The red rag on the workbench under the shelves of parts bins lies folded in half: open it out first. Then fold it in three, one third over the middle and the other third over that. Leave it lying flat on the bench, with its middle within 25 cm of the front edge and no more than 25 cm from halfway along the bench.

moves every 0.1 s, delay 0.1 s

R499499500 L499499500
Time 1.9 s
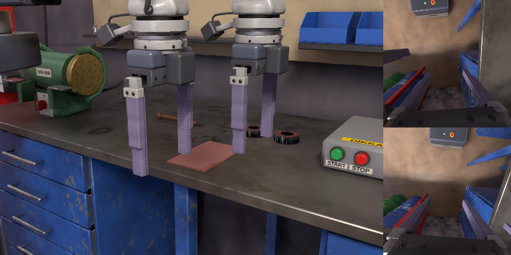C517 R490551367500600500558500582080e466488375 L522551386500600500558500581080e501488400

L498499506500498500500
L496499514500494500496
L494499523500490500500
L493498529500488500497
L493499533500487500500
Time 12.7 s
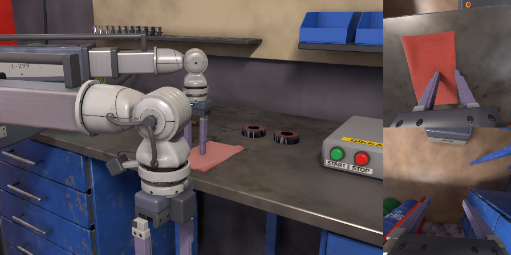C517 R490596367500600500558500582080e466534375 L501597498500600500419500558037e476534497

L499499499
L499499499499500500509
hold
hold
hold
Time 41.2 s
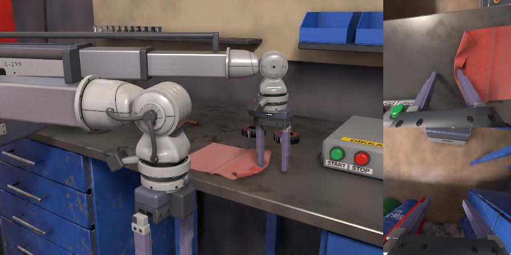C517 R489595367500600500558500582080e466532375 L548595465505600497418505558050e520532470

L505498496
L505498495
L505498495
L505498495
L505498496
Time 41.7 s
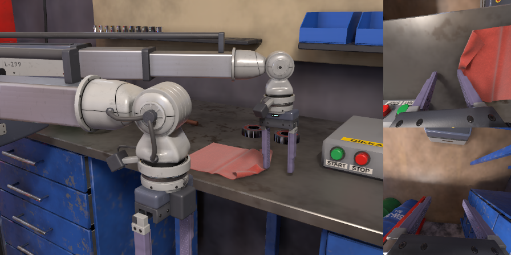C517 R489595367500600500558500582080e466532375 L551595462505600497418505558050e523532468

L505498496
L504498496
L502498497
hold
hold
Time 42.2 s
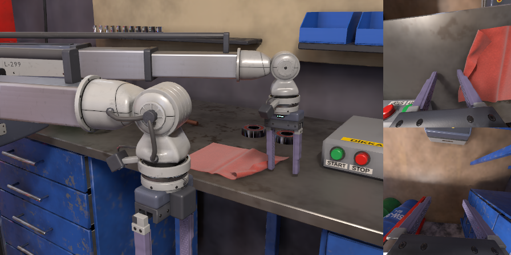C517 R489595367500600500558500582080e466532375 L553595461505600497418505558050e525532467

hold
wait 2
R499494500e500496500 L499494500e501496500
R499488500e500489500 L499487500e501489500
R499483500e500484500 L499482500e501484500
R499484499e500486500 L499484500e501486500
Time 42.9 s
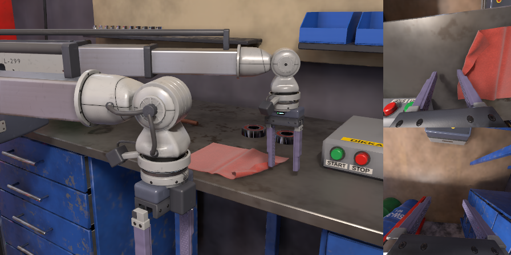C517 R489592368500600500558500582080e466530375 L553592461505600497418505558050e525530467

hold
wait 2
R499499500
hold
L499498500500500500505
L497498500500503500500
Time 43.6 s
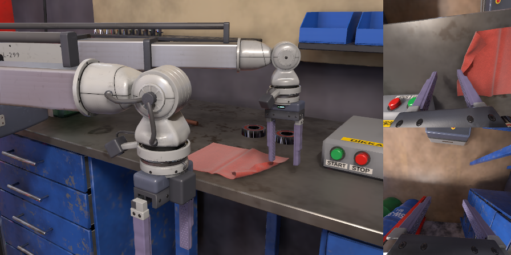C517 R489589367500600500558500582080e466527375 L553589461505600497418505558050e525527467

L495498500499507500500
L491498500499511500500
L489498501499514499506
L487498502499516499500
L486498503499517499504
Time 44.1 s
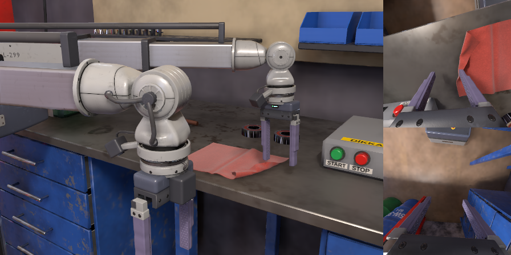C517 R489589367500600500558500582080e466527375 L550589461505600495429507570061e523527468

L485498503499517499500
L484498502499517499503
L484498502498517499500
L485498502498516499500
L487498503499514499500
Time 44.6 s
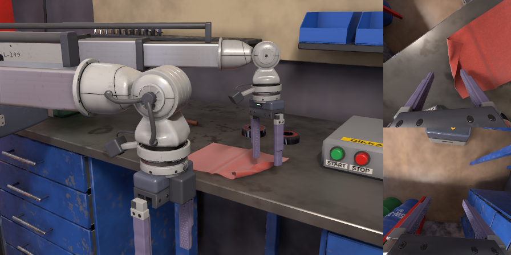C517 R489589367500600500558500582080e466527375 L542589462504600491453510588068e515527471

L488498502499512500500
L492498501500508500500
L496498500500504500506
L498498500
hold
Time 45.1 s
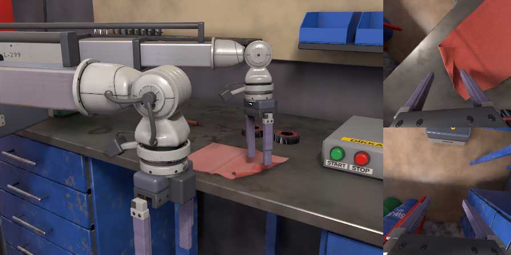C517 R489589367500600500558500582080e466527375 L538589463503599490467511594068e511527473

hold
L499498499500500500505
L499498499500500500497
hold
hold
